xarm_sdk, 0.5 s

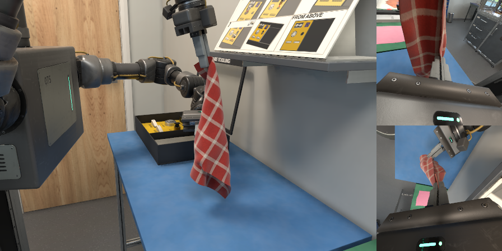R 486 -27 384, 26 0 -97, 62 77 17, 2. L 480 -11 175, -18 -92 -34, -97 23 -8, 2. Base. Camera 373 -690 434, 10 95 -30, 99 -11 1
right.set_servo_cartesian([485.8, -26.7, 384.4, 170.1, 11.5, 139.3])
right.set_gripper_position(15)
left.set_servo_cartesian([480.0, -10.7, 175.0, -166.5, -69.4, -115.8])
left.set_gripper_position(14)
base.move(0.0, 0.0, 0.0)

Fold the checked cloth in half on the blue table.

right.set_servo_cartesian([478.3, -34.8, 387.8, 168.3, 7.6, 122.2])
right.set_gripper_position(3)
left.set_servo_cartesian([469.0, -7.8, 179.1, -170.9, -66.3, -110.4])
left.set_gripper_position(3)
